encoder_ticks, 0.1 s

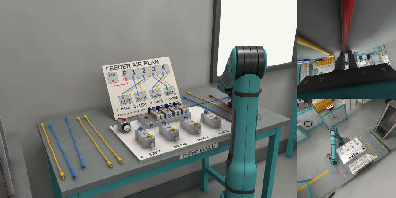R joints 24 3 117 -39 100 138, 416 -315 17, -74 -35 -57, 43 -90 0, 12. Camera -724 596 623, 90 -27 -35, -29 -96 -3
2327,2077,3384,1601,3184,3617,12

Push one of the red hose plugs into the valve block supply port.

2327,2076,3382,1600,3187,3614,0
